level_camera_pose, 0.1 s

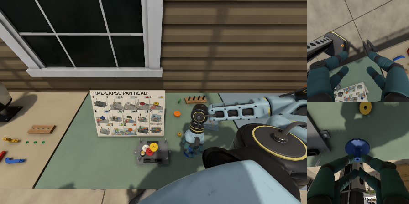R 187 575 180, -4 90 -43, 99 -1 -12, 8, tips 18 -13 130, 19 11 130, -19 6 128, -19 -6 128. L -500 304 -155, 0 100 0, -91 0 42, 40, tips 19 28 131, 19 -28 131, -19 -28 131, -19 27 131. Base. Head -30 48. Camera 676, 0 74 67, 100 0 0
R547644295496590457599499488008t500500500i500500500m500500500r500500500 L375576211500600500409500542040t500500500i500500500m500500500r500500500 B500500500 E500500

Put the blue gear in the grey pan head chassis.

R529641297495590458599500487000t500508497i500487495m500494497r500506497 Lr500501500
